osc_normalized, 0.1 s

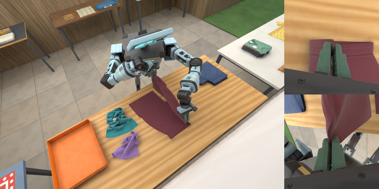R 362 51 1098, -27 54 -80, 39 -69 -60, 4. L 735 247 947, 46 14 -88, 30 -95 0, 6. Base. Camera 1105 -50 1874, -57 -1 -82, 9 99 -8

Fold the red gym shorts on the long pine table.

[0.005, -0.015, -0.020, 0.000, 0.000, 0.000, 1.00, 0.010, -0.010, -0.007, 0.000, 0.000, 0.000, 0.87, 0.000, 0.000, 0.000]
